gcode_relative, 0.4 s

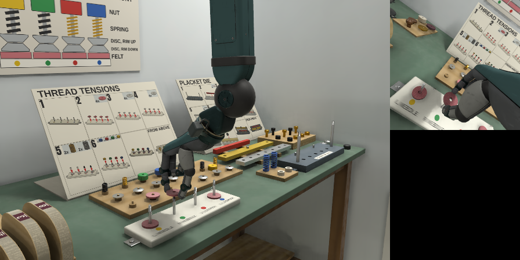R 522 139 72, 1 16 -99, 100 4 2, 18, tips 15 24 124, 15 69 125, 6 44 67. Camera -17 574 341, 72 -66 -20, -68 -74 0

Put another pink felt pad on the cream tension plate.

G91 G1 X0.2 Y0.1 Z-3.5 A0.0 B0.0 C0.0 S2.6
